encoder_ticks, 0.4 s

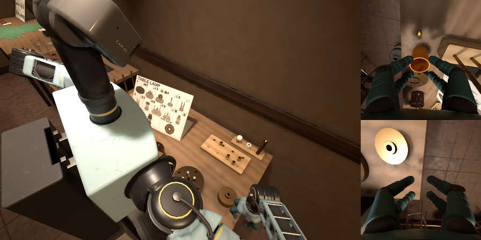R joints 81 80 -116 121 -111 62 -60, 339 -325 122, 0 0 -100, 30 -95 0, 24, tips 18 -20 131, 19 20 131, -19 20 131, -19 -20 131. L joints 75 130 -117 84 -61 61 -39, 55 635 159, 8 -20 -98, 93 37 0, 29, tips 19 23 131, 19 -23 131, -19 -23 131, -19 23 131. Torso joints 792. Base. Camera 22 -310 857, 42 55 -72, 81 -59 2
2973,2954,724,3425,785,2748,1361,24,18,-20,131,19,20,131,-19,20,131,-19,-20,131,2897,3530,715,3004,1358,2737,1603,29,19,23,131,19,-23,131,-19,-23,131,-19,23,131,792,0,0,2048

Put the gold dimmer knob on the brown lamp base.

2969,2954,728,3425,785,2748,1361,24,18,-20,131,19,20,131,-19,19,131,-19,-20,131,3149,3438,424,2803,1372,2665,1520,29,19,23,131,19,-22,132,-19,-22,132,-19,22,132,792,0,0,2048
